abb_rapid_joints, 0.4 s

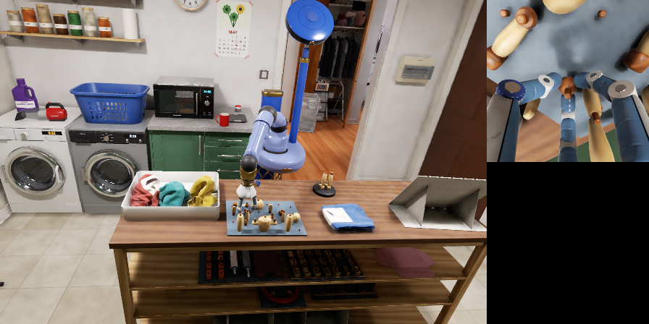R joints 29 60 3 62 -3 58 -39, 596 -278 40, 0 0 -100, 97 23 0, 17, tips 0 -17 146, 14 8 146, -15 9 146. Torso joints 593. Base. Camera 1718 -512 860, -88 17 -44, 15 99 7
MoveAbsJ [28.7,59.6,2.8,62.4,-3.0,57.8,-38.9], vmax, fine, tool0;
g_MoveTo 17.4;
Set_thumb [0.0,-16.5,146.3];
Set_index [14.3,8.1,146.4];
Set_middle [-14.6,8.9,146.1];
Set_torso [593.0];
Set_base [0.0,0.0,0.0];

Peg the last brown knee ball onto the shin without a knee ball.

MoveAbsJ [28.6,56.9,2.9,62.4,-2.9,60.6,-38.8], vmax, fine, tool0;
g_MoveTo 2.7;
Set_thumb [0.0,-9.6,143.2];
Set_index [5.5,3.0,142.0];
Set_middle [-6.0,3.6,141.8];
Set_base [0.2,0.0,0.0];
